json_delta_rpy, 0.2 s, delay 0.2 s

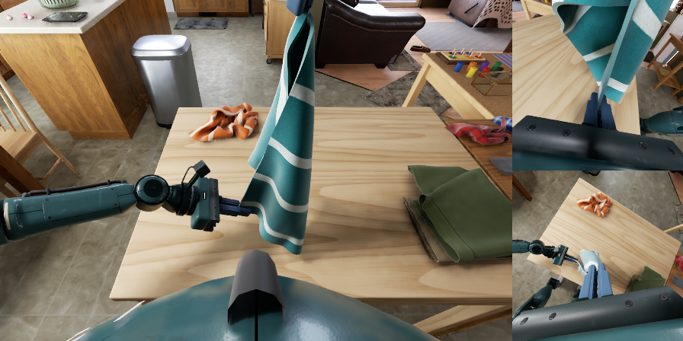R 438 -51 1345, 44 6 -90, 63 -74 25, 4. L 426 27 930, 13 -87 -48, -99 -14 0, 3. Base. Head 0 48. Camera 108 -1 1420, 67 0 -74, 0 -100 0

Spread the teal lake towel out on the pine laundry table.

{"right": {"grip": 0.06}, "left": {"grip": 0.00}, "base": {"forward": 7.1, "left": -22.5, "turn_left": 0.0}}
